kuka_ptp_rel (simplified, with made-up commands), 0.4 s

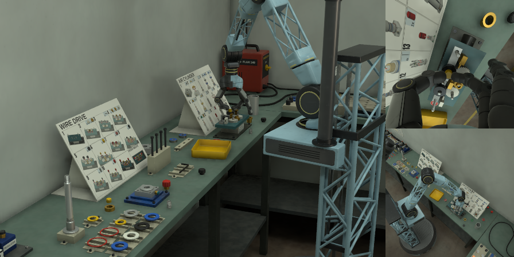R joints 2 27 -25 114 17 41 111, 601 -229 101, 1 -1 -100, -85 -52 0, 9, tips 0 -19 159, 30 96 176, 0 13 160, -30 95 176. Torso joints 479. Base. Camera -812 2098 809, 55 -78 -28, -82 -57 -1

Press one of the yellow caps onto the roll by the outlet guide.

PTP_REL {A1 0.04, A2 -0.27, A3 0.05, A4 0.00, A5 0.01, A6 0.20, A7 -0.12}
GRIP(0.0)
